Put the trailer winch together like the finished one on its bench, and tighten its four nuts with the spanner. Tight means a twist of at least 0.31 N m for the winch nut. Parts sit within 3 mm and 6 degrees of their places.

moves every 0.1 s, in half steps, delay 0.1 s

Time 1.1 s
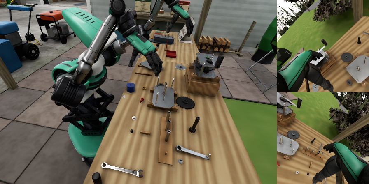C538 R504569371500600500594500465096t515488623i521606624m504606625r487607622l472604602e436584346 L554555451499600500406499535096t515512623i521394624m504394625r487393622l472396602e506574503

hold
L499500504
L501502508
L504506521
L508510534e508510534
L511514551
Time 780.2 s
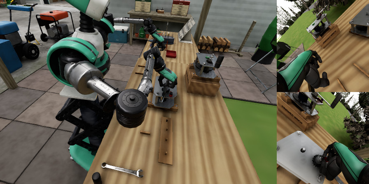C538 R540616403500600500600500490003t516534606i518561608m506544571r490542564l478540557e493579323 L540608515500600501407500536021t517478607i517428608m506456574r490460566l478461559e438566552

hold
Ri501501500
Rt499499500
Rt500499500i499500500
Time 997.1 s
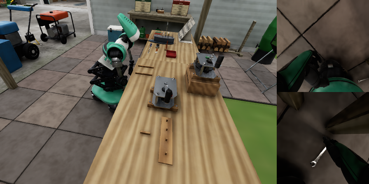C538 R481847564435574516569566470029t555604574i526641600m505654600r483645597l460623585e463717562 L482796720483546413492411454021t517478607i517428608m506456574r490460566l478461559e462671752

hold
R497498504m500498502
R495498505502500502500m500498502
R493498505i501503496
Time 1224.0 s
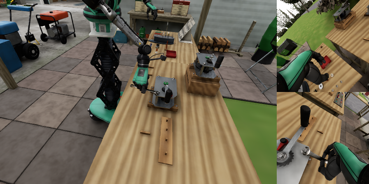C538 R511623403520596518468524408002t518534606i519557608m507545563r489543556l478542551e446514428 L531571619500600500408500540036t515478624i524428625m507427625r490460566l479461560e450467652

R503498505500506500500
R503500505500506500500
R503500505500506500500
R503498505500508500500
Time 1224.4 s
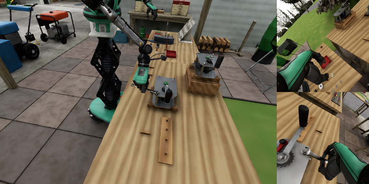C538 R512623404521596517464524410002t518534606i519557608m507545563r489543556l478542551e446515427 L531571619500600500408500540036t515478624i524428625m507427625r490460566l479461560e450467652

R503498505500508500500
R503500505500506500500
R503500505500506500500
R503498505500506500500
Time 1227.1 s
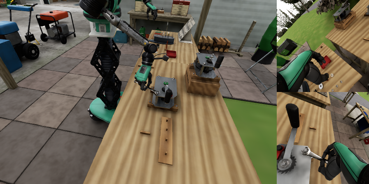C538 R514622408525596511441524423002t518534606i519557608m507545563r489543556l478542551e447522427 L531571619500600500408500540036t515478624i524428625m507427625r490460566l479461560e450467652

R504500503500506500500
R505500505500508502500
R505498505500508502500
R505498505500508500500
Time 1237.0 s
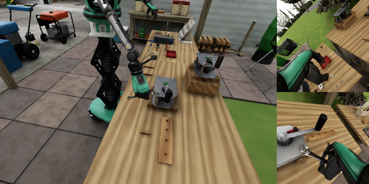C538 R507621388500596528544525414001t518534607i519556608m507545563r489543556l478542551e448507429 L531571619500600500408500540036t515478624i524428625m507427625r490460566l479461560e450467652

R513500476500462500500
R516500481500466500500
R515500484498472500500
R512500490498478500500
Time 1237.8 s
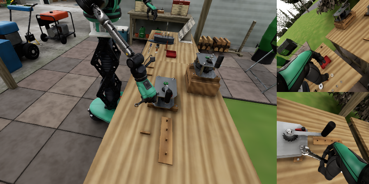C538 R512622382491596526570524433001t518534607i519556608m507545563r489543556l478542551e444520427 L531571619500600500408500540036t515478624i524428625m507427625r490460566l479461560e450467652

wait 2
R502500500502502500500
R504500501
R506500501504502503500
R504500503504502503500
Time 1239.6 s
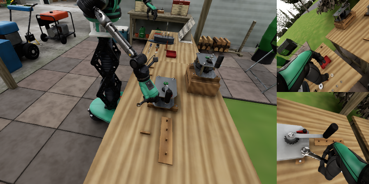C538 R514622383490595529569528433001t518534607i519556608m507545563r489543556l478542551e445523427 L531571619500600500408500540036t515478624i524428625m507427625r490460566l479461560e450467652

R504500503
R504498503
R504498503
R504498503
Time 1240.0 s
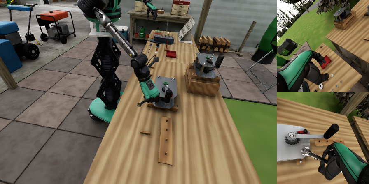C538 R515622384490595529569528433001t518534607i519556608m507545563r489543556l478542551e445523427 L531571619500600500408500540036t515478624i524428625m507427625r490460566l479461560e450467652

hold
hold
hold
R500500502500504500500
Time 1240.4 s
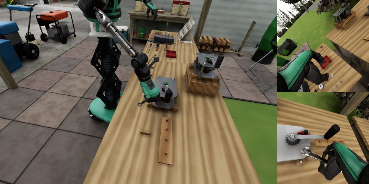C538 R516622384490595529569528433001t518534607i519556608m507545563r489543556l478542551e445523427 L531571619500600500408500540036t515478624i524428625m507427625r490460566l479461560e450467652

R497500506500510500500
R492498509500514500500
R492498509500516500500
R492498509500518500500
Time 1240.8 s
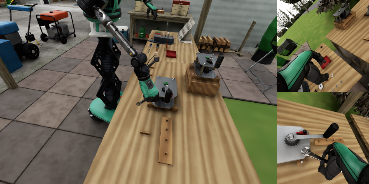C538 R515622385492595530564528428001t518534607i519557608m507545563r489543556l478542551e445522427 L531571619500600500408500540036t515478624i524428625m507427625r490460566l479461560e450467652

R492500511500518500500
R492500513500516500500
R492498513500516500500
R492500513500518500500
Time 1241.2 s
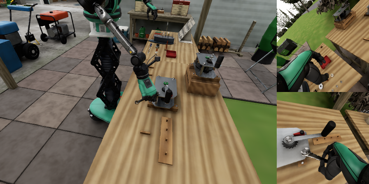C538 R514622386496595530554527421001t518535607i519557608m507545563r489543556l478542551e445518427 L531571619500600500408500540036t515478624i524428625m507427625r490460566l479461560e450467652

R492500513500518500500
R492500513500516502500
R492500513502516502500
R492500513502516500500
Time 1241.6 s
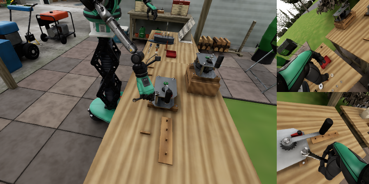C538 R513622388500595530544527415001t518535607i519557608m507545563r489543556l478542551e445515427 L531571619500600500408500540036t515478624i524428625m507427625r490460566l479461560e450467652

R494500513500518500500
R494500513500518500500
R494500513500516500500
R494500513500516500500
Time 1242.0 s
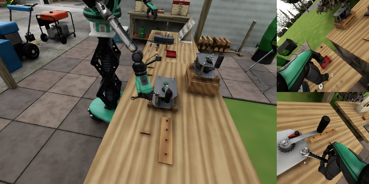C538 R512622390504595531533528410001t518535607i519557608m507545563r489543556l478542551e445513428 L531571619500600500408500540036t515478624i524428625m507427625r490460566l479461560e450467652

R494500513500516502500
R494500513500518502500
R493500515500518500500
R493500515500518500500
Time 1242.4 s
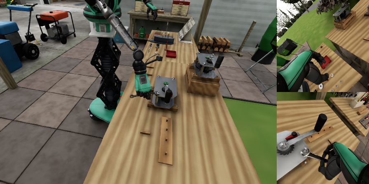C538 R511622392507595530522528406001t518535607i519557608m507545563r489543556l478542551e446511428 L531571619500600500408500540036t515478624i524428625m507427625r490460566l479461560e450467652

R495498515500516500500
R496498513500516500500
R495498515500516500500
R497500516500518500500
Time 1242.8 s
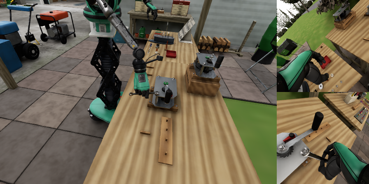C538 R511622394511595529511527404001t518535607i519557608m507545563r489543556l478542551e446510428 L531571619500600500408500540036t515478624i524428625m507427625r490460566l479461560e450467652

R497500516500518500500
R497500516502516500500
R497498516502516500500
R497500518500518500500e506496501
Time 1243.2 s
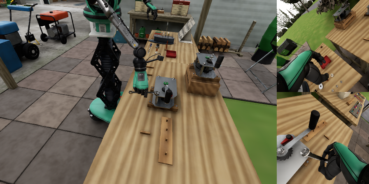C538 R510622396515595527498528404001t518535606i519558608m507545563r489543556l478542551e446510429 L531571619500600500408500540036t515478624i524428625m507427625r490460566l479461560e450467652

R499500518500518500500
R499500514500514500500
hold
hold
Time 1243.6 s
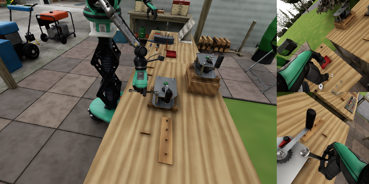C538 R510622398517595525489528404001t518535606i519558608m507545563r489543556l478542551e447509429 L531571619500600500408500540036t515478624i524428625m507427625r490460566l479461560e450467652

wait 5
R499500504500494500500
R500500500500488500500
R499500496500484500500
R499498494500484500500
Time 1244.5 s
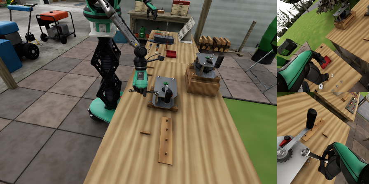C538 R510622398516595526493528404001t518535606i519558608m507545563r489543556l478542551e447509429 L531571619500600500408500540036t515478624i524428625m507427625r490460566l479461560e450467652

R497498495
R494498499
R491498502
R489498502
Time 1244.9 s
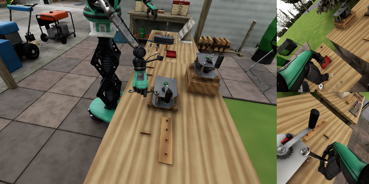C538 R510622397514595527500528404002t518535607i519557608m507545563r489543556l478542551e447508429 L531571619500600500408500540036t515478624i524428625m507427625r490460566l479461560e450467652

R487498502
R487498502
R489496504
R491496502
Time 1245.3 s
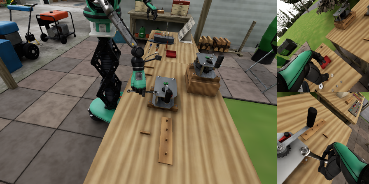C538 R507622397514595527499528404002t518534607i519557608m507545563r489543556l478542551e447507429 L531571619500600500408500540036t515478624i524428625m507427625r490460566l479461560e450467652

R494498501
hold
hold
hold
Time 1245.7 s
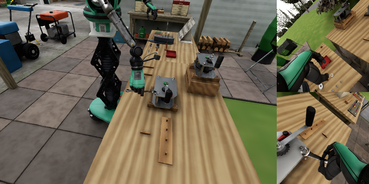C538 R506622398514595527499528404002t518534607i519557608m507545563r489543556l478542551e447506429 L531571619500600500408500540036t515478624i524428625m507427625r490460566l479461560e450467652

R498496500
R498494502
R498490502500498500500
R498486502
R498480500500494500500
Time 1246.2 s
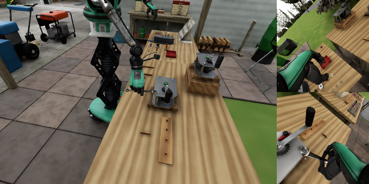C538 R506621398514595527500528404002t518534607i519557608m507545563r489543556l478542551e446505430 L531571619500600500408500540036t515478624i524428625m507427625r490460566l479461560e450467652

R501476496500490500500
R505476495500486500500
R507476493500484500500
R513480494500482500500
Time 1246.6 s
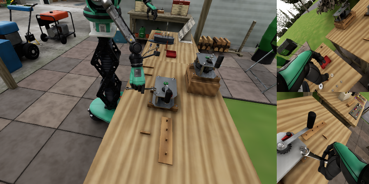C538 R506617397512595528506528404002t518534607i519557608m507545563r489543556l478542551e446501431 L531571619500600500408500540036t515478624i524428625m507427625r490460566l479461560e450467652

R519484497502482500500
R522490500502482500500
R526494501500482500500
R528496501500484498500
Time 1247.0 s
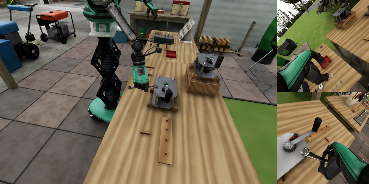C538 R509614397508595530518528406002t518534607i519557608m507545563r489543556l478542551e445501431 L531571619500600500408500540036t515478624i524428625m507427625r490460566l479461560e450467652

R528496503500484498500
R526500501500484500500
R525500498500486500500
R523502498500490500500
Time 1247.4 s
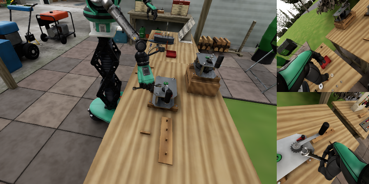C538 R515613397505595531529528409002t518534607i519557608m507545563r489543556l478542551e445505430 L531571619500600500408500540036t515478624i524428625m507427625r490460566l479461560e450467652

R519500497500492498500
R513502498
R506500499500496500500
hold
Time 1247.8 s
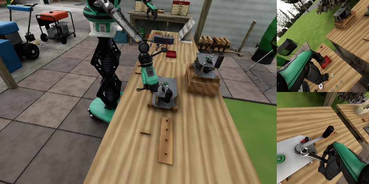C538 R519614397504595532535529411002t518534607i519557608m507545563r489543556l478542551e446509429 L531571619500600500408500540036t515478624i524428625m507427625r490460566l479461560e450467652

hold
hold
R502498500
R504498501504500501500
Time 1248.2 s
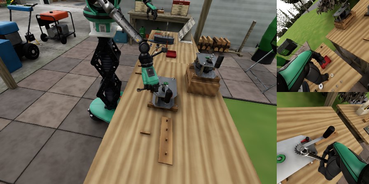C538 R519614397503595532536529411002t518534607i519557608m507545563r489543556l478542551e446509429 L531571619500600500408500540036t515478624i524428625m507427625r490460566l479461560e450467652

R504498501506500501500
R504498499506500501500
R504498499
R506498501502500500500
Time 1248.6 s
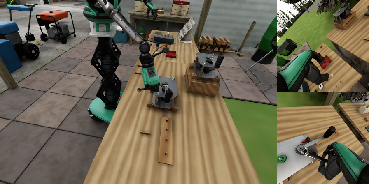C538 R520614397502594535535532412002t518534607i519557608m507545563r489543556l478542551e445511428 L531571619500600500408500540036t515478624i524428625m507427625r490460566l479461560e450467652

R506500501
R504500501
R504498501
R506498501t499505497
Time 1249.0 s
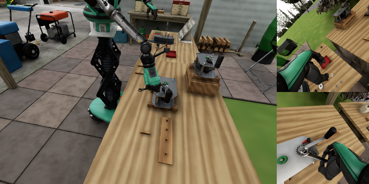C538 R521614397502593535535533412002t518534607i519557608m507545563r489543556l478542551e446512428 L531571619500600500408500540036t515478624i524428625m507427625r490460566l479461560e450467652

R506498501
R506500501
R504500503
R504500503
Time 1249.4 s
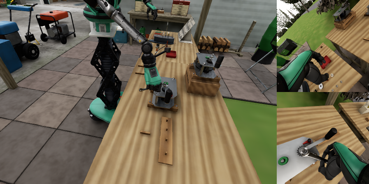C538 R522613397502593535535532412002t517534607i519557608m507545563r489543556l478542551e446513428 L531571619500600500408500540036t515478624i524428625m507427625r490460566l479461560e450467652

R506498501
hold
R506500501
hold
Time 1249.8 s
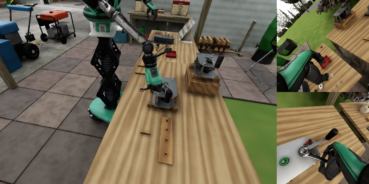C538 R523614397502593535535532412001t517534607i519556608m507545563r489543556l478542551e446514428 L531571619500600500408500540036t515478624i524428625m507427625r490460566l479461560e450467652

R506500503
R506498503
hold
hold
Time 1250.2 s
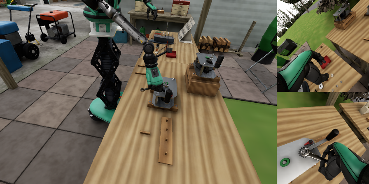C538 R524614397502594535535532412001t517534607i519556608m507545563r489543556l478542551e446515427 L531571619500600500408500540036t515478624i524428625m507427625r490460566l479461560e450467652

hold
R500500502500502500500t501506496
R499500504500506500500
R497498506500508500500
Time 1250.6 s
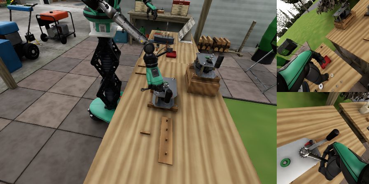C538 R524614398503593535534532412001t517534607i519556608m507545563r489543556l478542551e446515427 L531571619500600500408500540036t515478624i524428625m507427625r490460566l479461560e450467652

R497498508500510500500
R497498508500512500500
R497498506500512500500
R499498506500510500500
